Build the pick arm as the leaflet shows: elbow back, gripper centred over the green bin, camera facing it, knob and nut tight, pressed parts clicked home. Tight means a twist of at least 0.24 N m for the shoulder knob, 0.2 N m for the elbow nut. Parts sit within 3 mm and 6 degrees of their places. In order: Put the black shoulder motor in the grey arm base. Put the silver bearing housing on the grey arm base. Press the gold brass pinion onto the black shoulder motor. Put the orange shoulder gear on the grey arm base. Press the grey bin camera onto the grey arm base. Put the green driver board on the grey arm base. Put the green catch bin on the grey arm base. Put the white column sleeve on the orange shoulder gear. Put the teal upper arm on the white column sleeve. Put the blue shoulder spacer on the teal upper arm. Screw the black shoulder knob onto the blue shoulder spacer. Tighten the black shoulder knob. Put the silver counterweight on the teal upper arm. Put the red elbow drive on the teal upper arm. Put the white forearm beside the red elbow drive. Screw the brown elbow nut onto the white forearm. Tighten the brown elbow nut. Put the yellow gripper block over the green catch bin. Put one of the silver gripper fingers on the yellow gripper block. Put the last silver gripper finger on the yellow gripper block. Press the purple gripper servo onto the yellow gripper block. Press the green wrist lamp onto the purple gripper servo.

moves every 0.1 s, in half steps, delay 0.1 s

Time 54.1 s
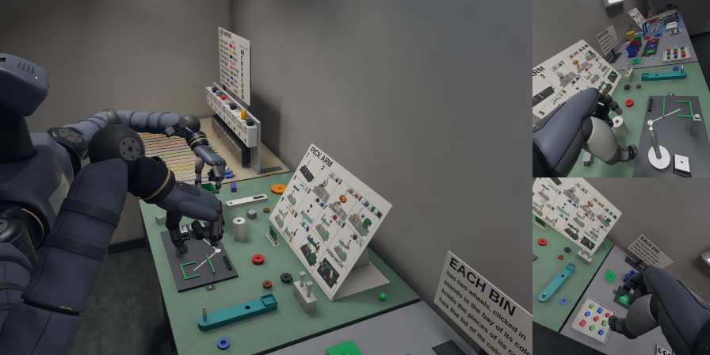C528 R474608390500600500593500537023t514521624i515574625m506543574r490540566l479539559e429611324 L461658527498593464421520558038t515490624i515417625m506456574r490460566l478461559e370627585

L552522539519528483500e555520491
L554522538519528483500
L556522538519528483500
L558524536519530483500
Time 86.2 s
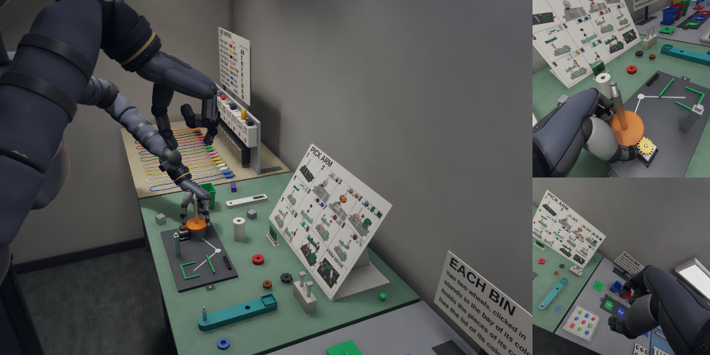C528 R473560390500600500593500537023t514521624i515574625m506543574r490540566l479539559e429563323 L448684520494588454401500513043t516492625i515412628m507455563r490457556l478458551e368599580

Lt500505500
Lt499515499i500491498m500501505r500502503l501502503
Lt499514499i500489497m500502507r500501503l500501503
Lt499511499i500489497m500501509r500502507l500501504
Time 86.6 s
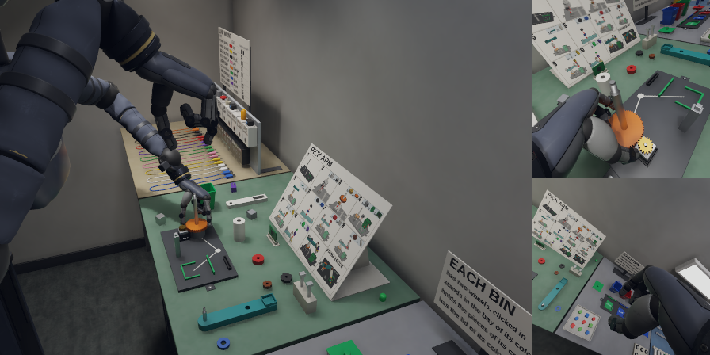C528 R473560390500600500593500537023t514521624i515574625m506543574r490540566l479539559e429563324 L447684520494588454401500513056t516502625i515405627m507456565r490458558l479459552e368599580

L500500500i500494499m500500506r500501505l500501502
Li500498500m500499504r500500504l501503504
Lm500500502r500500502l501501504
Lm500500502r500500502
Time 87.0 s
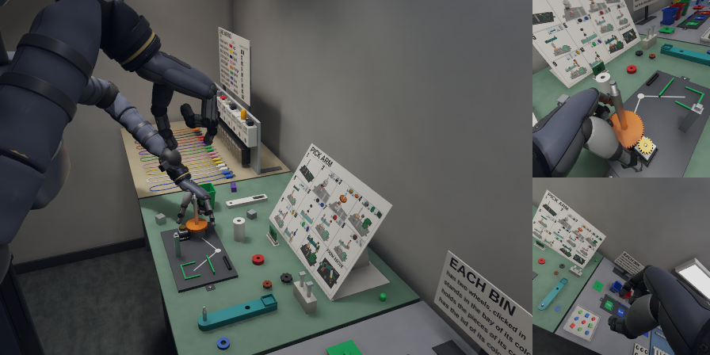C528 R473560390500600500593500537023t514521624i515574625m506543574r490540566l479539559e429563323 L447684520494589454401500513067t515509624i515397625m507456573r490459564l479461557e368599580

Ll500500502
L500496500r500501501l500500501
L500472502i500499500
L501444506r500500501
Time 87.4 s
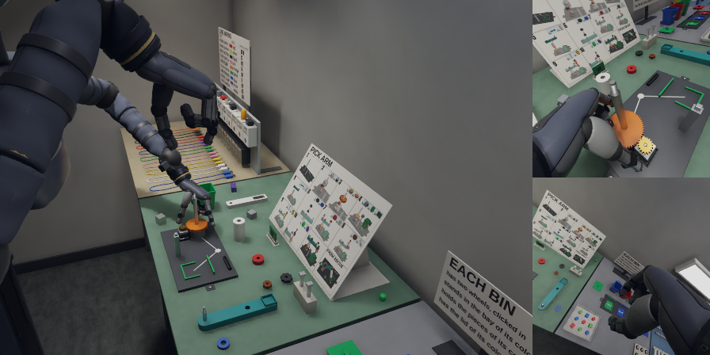C528 R473560390500600500593500537023t514521624i515574625m506543574r490540566l479539559e429563323 L447683520494588454401500513066t515509624i515398625m507457574r490460566l479461559e368598580

L500418502
L501406498
L514416505504494501500
L524438515509484502500
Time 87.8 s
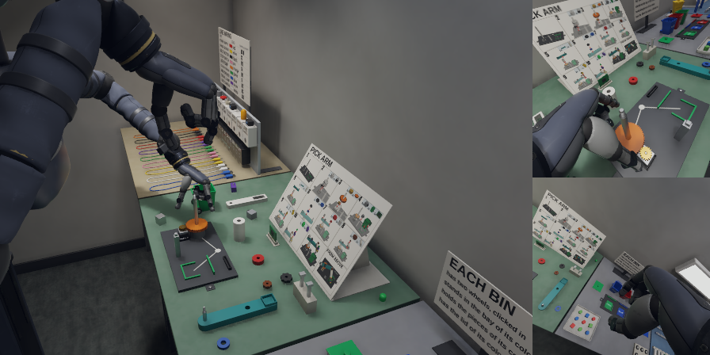C528 R473560390500600500593500537023t514521624i515574625m506543574r490540566l479539559e429563323 L448665520495589454401500512066t515509624i515398625m507457574r490460566l479461560e364589583

L539474526512476505500
L551508533516470506500
L558524536518468506500e538538487
L558530538518468506500e541540484
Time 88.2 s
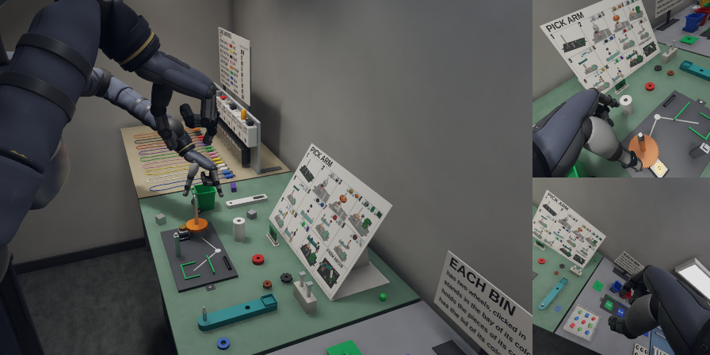C528 R473560390500600500593500537023t514521624i515574625m506543574r490540566l479539559e429563324 L457662527499593463400496493066t515509624i515398625m507457574r490460566l479461560e369593582

L559528540520468506500e543542482
L559526540520466506500
L560522537520466506500
L560520535520468506500
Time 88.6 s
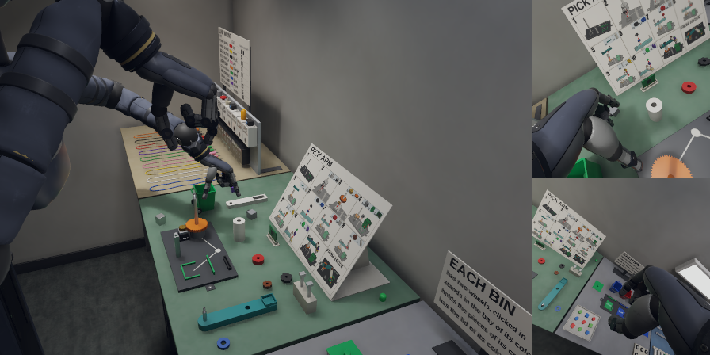C528 R473560390500600500593500537023t514521624i515574625m506543574r490540566l479539559e429563324 L471668536503597477406495467066t515509624i515398625m507457574r490460566l479461560e379603577

L558524536520468506500
L556530536520468506500
L555538534520468506500
L553544533518470506500
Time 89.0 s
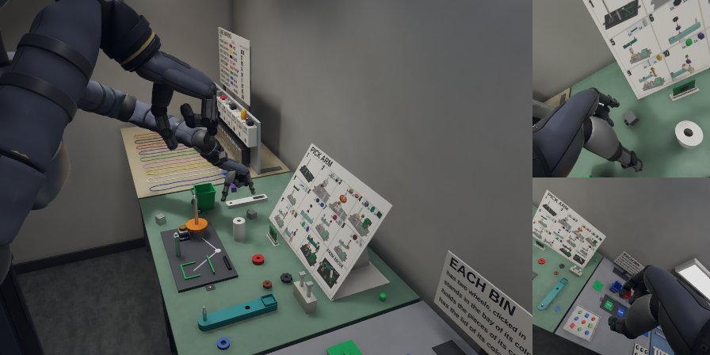C528 R473560390500600500593500537023t514521624i515574625m506543574r490540566l479539559e429563324 L485675545502600493418498442066t515509624i515398625m507457574r490460566l479461560e391611568

L540550521514478505500
L525548510509488502500e535520465
L509532502504494501500e518508481
hold
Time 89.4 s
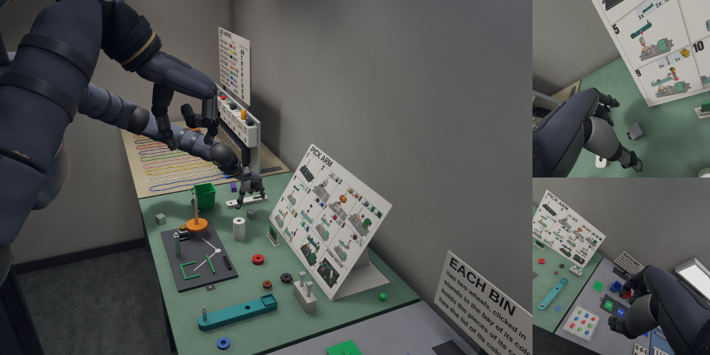C528 R474560390500600500593500537023t514521624i515574625m506543574r490540566l479539559e429563323 L491683549500600500426500433066t515509624i515398625m507457574r490460566l479461560e399615561

L498502500
hold
Lt500495500i500503500
Lt500488500i500511500
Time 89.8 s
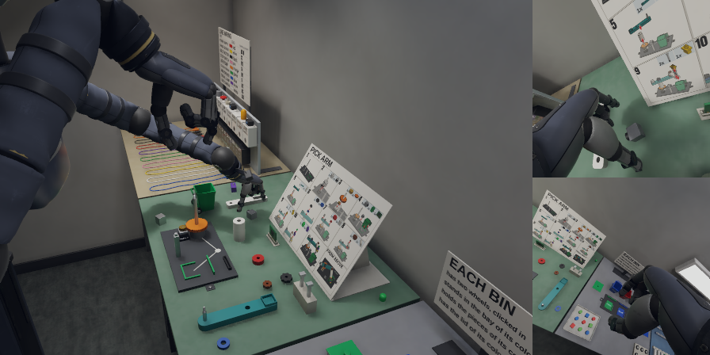C528 R473560390500600500593500537023t514521624i515574625m506543574r490540566l479539559e429563323 L491684549500600500426500433066t515509624i515399625m507457574r490460566l479461560e399615561

Lt500488500
Lt500489500
Lt500488500i500508499
Lt500488500i500512500
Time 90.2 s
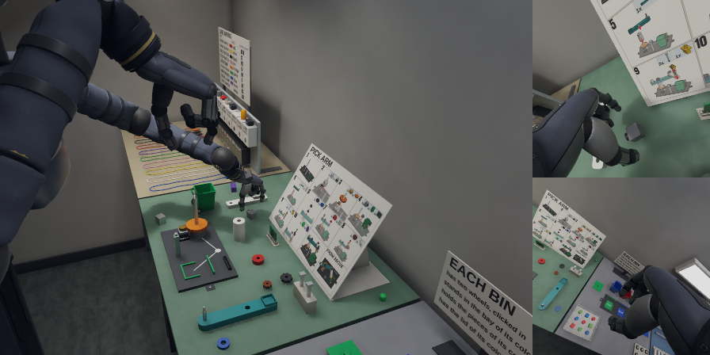C528 R473560390500600500593500537023t514521624i515574625m506543574r490540566l479539559e429563323 L491684549500600500426500433046t515495624i515410625m507457574r490460566l479461560e399615561

Lt500496500i500505500
Lt501482498i502518499m500500498r500500498l500500498
Lt500498500i500504500m499500500r499500500l501500500
Lt500501500i500502500l500500501
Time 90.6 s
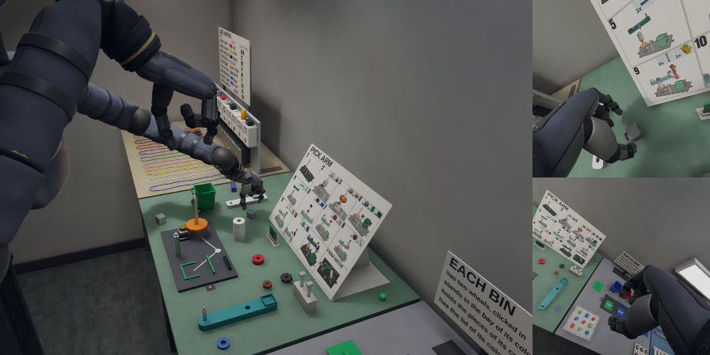C528 R473560390500600500593500537023t514521624i515574625m506543574r490540566l479539559e429563323 L491684549500600500426500433021t516478624i516427625m506457573r490460565l479461559e399615561

L500502500t499505500m500500501r500500501l500500501
L498518500
L499538502
L498544500
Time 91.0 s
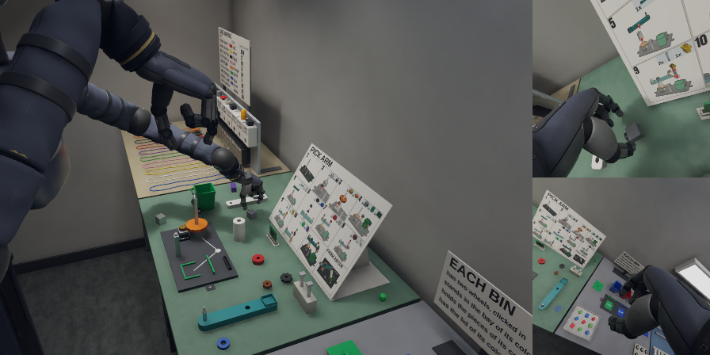C528 R473560390500600500593500537023t514521624i515574625m506543574r490540566l479539559e429563323 L491687549500600500426500433029t515483624i515423625m506457574r490460566l479461560e399617560

L498540499
L500524498
hold
L498500500502500500500
